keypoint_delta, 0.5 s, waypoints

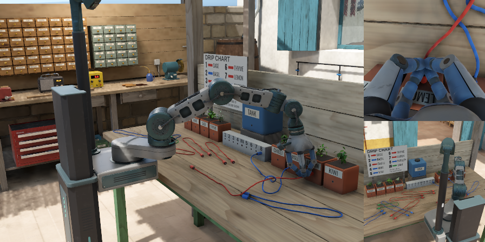R 464 572 1378, 17 98 -11, 25 6 97, 3, tips 0 -10 157, 10 0 158, 0 12 159, -12 0 159. Base. Camera 1466, -1 24 97, 100 3 0

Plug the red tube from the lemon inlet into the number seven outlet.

R501499501494499480505502521t500488501i511500500m500509498r490500499 B500500500
